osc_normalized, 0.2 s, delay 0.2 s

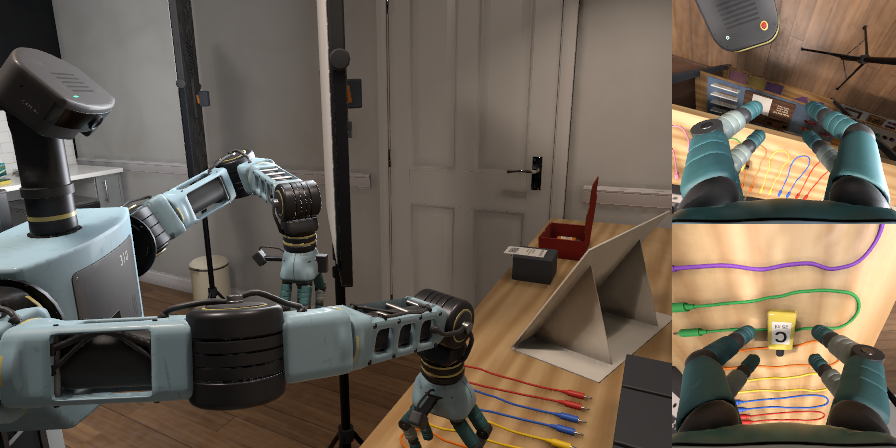R 596 -52 876, 6 8 -99, -81 59 0, 57, tips 19 -37 130, 19 36 131, -19 37 131, -19 -37 131. L 384 176 991, 0 1 -100, 27 96 1, 44, tips 19 30 131, 19 -30 131, -19 -30 131, -19 30 131. Base. Camera 445 -698 1392, 0 97 -25, 100 -1 -4

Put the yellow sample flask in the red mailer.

[0.011, -0.003, -0.067, -0.002, 0.001, -0.020, -0.03, 0.000, 0.000, 0.000, 0.000, 0.000, 0.000, 0.000, 0.000, 0.000, 0.000, 0.000, 0.000, 0.000, 0.000, 0.000, 0.000, 0.000, 0.000, 0.22, 0.000, 0.000, 0.000, 0.000, 0.000, 0.000, 0.000, 0.000, 0.000, 0.000, 0.000, 0.000, 0.000, 0.000, 0.000]
